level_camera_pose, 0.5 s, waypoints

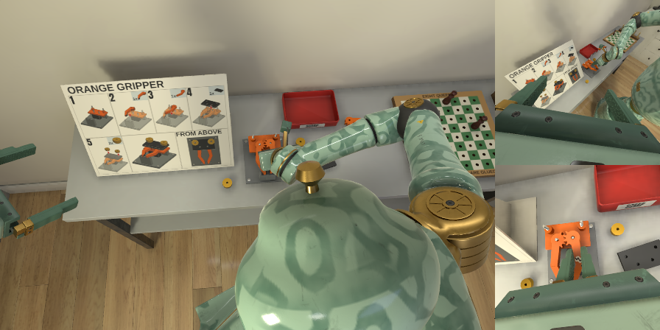R 72 920 415, -11 84 53, 98 0 19, 14. L -329 527 194, 55 57 60, 67 13 -73, 110. Base. Camera 993, -1 93 38, 100 1 0
R518730354489584553598500519014 L418632299555557560567513427110 B500500500

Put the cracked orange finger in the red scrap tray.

R527720367502584554600500496007
